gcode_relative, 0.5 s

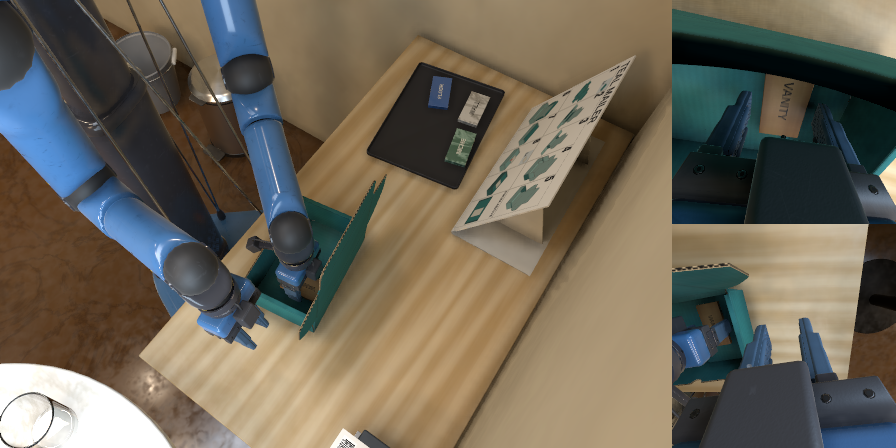R 379 -280 996, 26 0 -97, -1 -100 0, 32. L 370 -108 834, 0 0 -100, -1 -100 0, 66. Base. Camera 667 -453 1912, -24 41 -88, 90 44 -4

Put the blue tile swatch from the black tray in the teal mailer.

T2 G91 G1 X-2.9 Y18.7 Z55.7 A0.1 B0.1 C1.4 S66.1
